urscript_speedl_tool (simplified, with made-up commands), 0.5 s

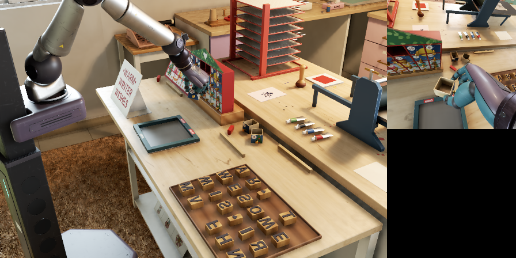R -11 607 1390, -19 90 38, 96 25 -13, 25, tips 15 19 124, 15 73 125, 6 45 62, -10 42 56, -22 42 51. Base. Camera 788, -1 49 87, 100 3 0

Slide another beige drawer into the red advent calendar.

speedl(in_tool([0.065, -0.038, 0.009, -0.24, 0.18, 0.38]), a=5)
rq_move(229)
set_thumb([0.000, 0.000, 0.000])
set_index([0.000, 0.000, 0.000])
set_middle([0.000, 0.000, 0.000])
set_ring([0.000, 0.000, 0.000])
set_little([0.000, 0.000, 0.000])
set_base([0.000, 0.000, 0.000])
